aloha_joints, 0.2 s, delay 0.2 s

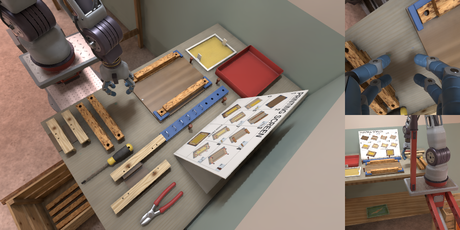R joints -19 13 134 1 33 -44, 644 122 920, 0 0 -100, 47 88 0, 36, tips 18 -26 146, 18 26 147, -18 26 146, -18 -27 147. Torso joints 380. Base. Camera 1036 -15 1505, -27 35 -90, 65 75 10
[-0.330, 0.225, 2.339, 0.011, 0.580, -0.762, 0.29, 0.018, -0.026, 0.146, 0.018, 0.026, 0.147, -0.018, 0.026, 0.146, -0.018, -0.027, 0.147, 0.380, 0.000, 0.000, 0.000]

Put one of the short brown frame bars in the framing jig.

[-0.176, 0.228, 2.340, -0.001, 0.575, -1.176, 0.29, 0.018, -0.026, 0.146, 0.018, 0.027, 0.147, -0.018, 0.026, 0.147, -0.018, -0.026, 0.146, 0.380, 0.000, 0.000, 0.000]
